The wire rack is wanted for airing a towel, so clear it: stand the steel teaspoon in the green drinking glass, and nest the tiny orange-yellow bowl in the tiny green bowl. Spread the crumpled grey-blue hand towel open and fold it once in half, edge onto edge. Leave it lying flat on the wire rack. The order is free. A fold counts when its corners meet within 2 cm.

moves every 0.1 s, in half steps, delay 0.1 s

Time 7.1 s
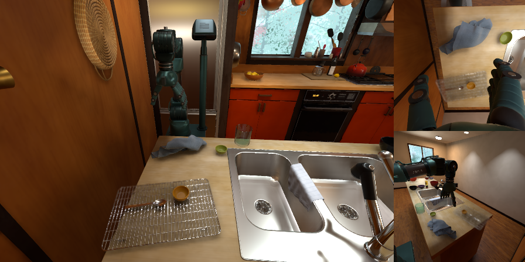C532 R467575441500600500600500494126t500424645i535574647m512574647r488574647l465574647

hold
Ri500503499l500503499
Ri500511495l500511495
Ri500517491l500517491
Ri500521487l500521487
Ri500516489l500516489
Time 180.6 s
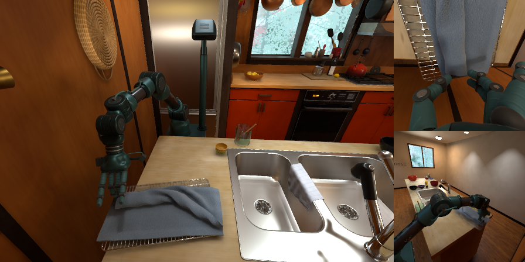C532 R428632364504595469512469406032t500474644i535603629m512524646r488524646l465603629

R512538501528514502500
R509540500523512502500
R505534502514506502500
R504526500507502501500
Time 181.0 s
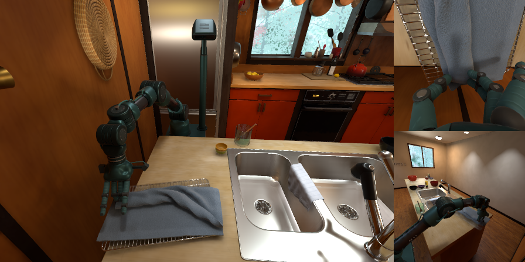C532 R429640365501599485504485401032t500474644i535603629m512524646r488524646l465603629

R500518500
R500510500m500500501
hold
R500502500
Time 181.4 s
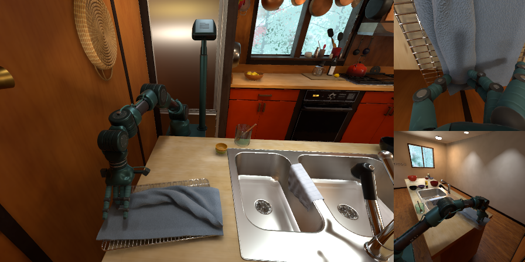C532 R430643365501599487504487401032t500474644i535603629m512524646r488524646l465603629

hold
Rt500501500m500498500r500499500
Rt500505500m500495500r500495500
Rm500495500
Rm500494500r500496500
Rt500505500m500494500r500495500
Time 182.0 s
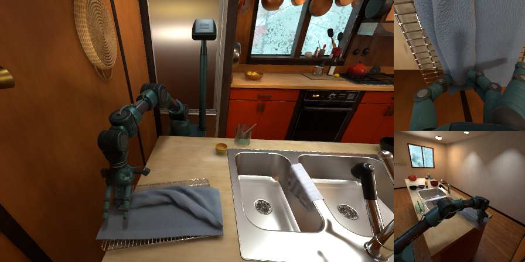C532 R430643365501599487504487401025t500477644i535603629m512520647r488520646l465603629

Rt500505500m500494499
Rt500505500m500493499r500495500
Rt500505500m500493499r500495500
Rt500505500r500495500
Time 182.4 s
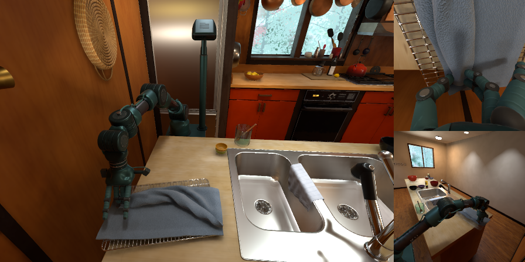C532 R430643365501599487504487401018t500480645i535603629m512517647r488515646l465603629

Rt500506500m500493499r500495500
Rt500506500m500492499r500495500
Rt500506499m500497499r500495500
Rt500502499r500494499
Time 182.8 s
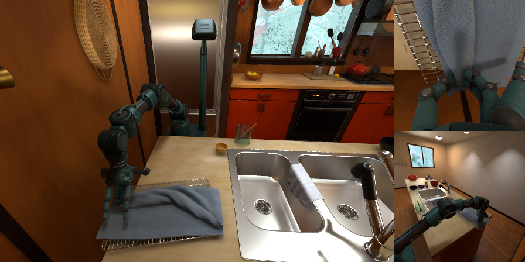C532 R430643365501599487504487401012t500483645i535603629m512515648r488511647l465603629

Rr500493499
Rr500493499
hold
Rr500493499
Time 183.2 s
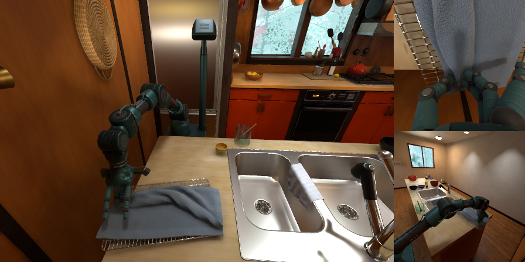C532 R430643365501599487504487401011t500482645i535603629m512516648r488507648l465603629

Rt500505498m500496498r500496498
Rt500510496i500496504m500492497r500493496l500498502
Rt500515494i500494505m500488495r500489494l500494505
Rt500515494i500494505m500488496l500493506
R500498500i500494505l500493505
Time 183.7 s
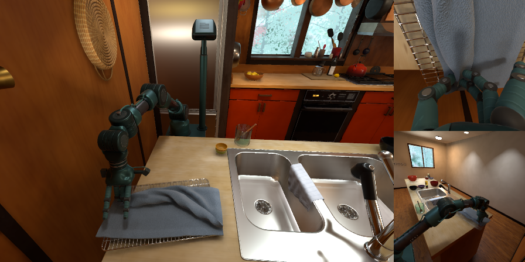C532 R430643365501599487504487401005t500485644i535599633m512512646r488504646l465599632

R500494500i500494505l500494505
R500486496i500493505l500493505
R498476492i500494504l500493504
R498466487i500496503l500495504
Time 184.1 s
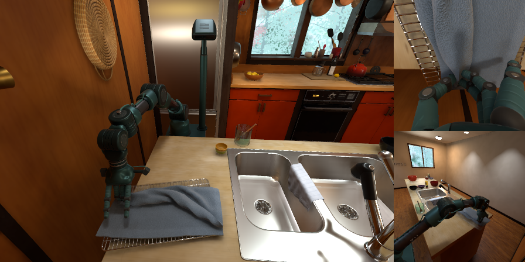C532 R430641364501599487504487401005t500485644i535591638m512511646r488504646l465591638

R500462487i500495503l500495503
R500468487l500494503
R498478492i500498501l500497502
R498490496i500498501l500497501
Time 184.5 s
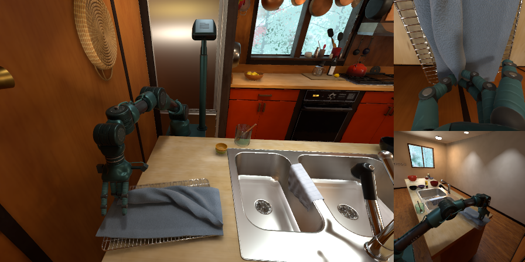C532 R430634362501599487504487401004t500485644i535586642m512511646r488504646l465584643

Ri500498501l500497501
Ri500497501l500498501
Ri500497501l500497501
Ri500497501l500497501
R496492506498500501500i500496502
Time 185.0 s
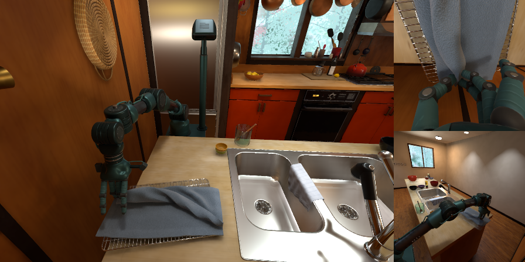C532 R429633362501599487504487401004t500485644i535582643m512511646r488504646l465579644

R492484515i500496502l500498501
R486470531497500504500
R480464541496498506500
R477462554498496505500
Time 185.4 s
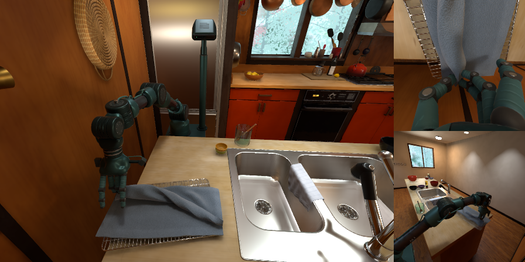C532 R427628367498599485504485401004t500485644i535578645m512511646r488504646l465578645

R474474560502496504500
R472490565507496501500
R472504565512494501500
R473520562513494500500
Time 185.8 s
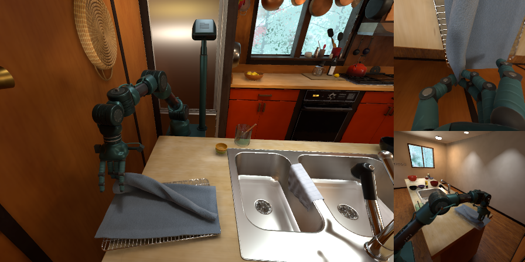C532 R421626380497599488508489401004t500485644i535578645m512511646r488504646l465577645

R481526556514492497500
R485524541512494496500
R489516528
R497508513504498500500
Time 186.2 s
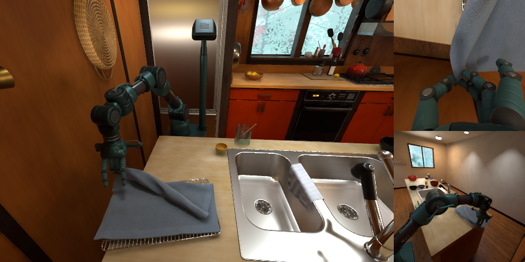C532 R418630390499600496512496401004t500485644i535578645m512511646r488504646l465577645

R500504504
hold
hold
hold
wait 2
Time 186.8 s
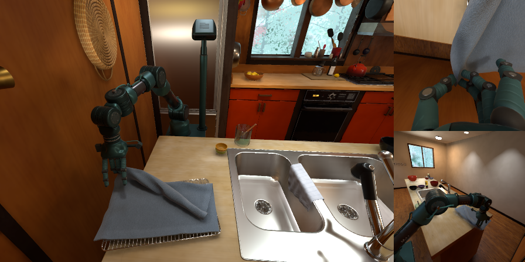C532 R418631390499600497512497401004t500485644i535578645m512511646r488504646l465577645

R502498490498500501500
R503494479496500500500
R506494463492498502500
R507494452490498503500
R510500439488498504500
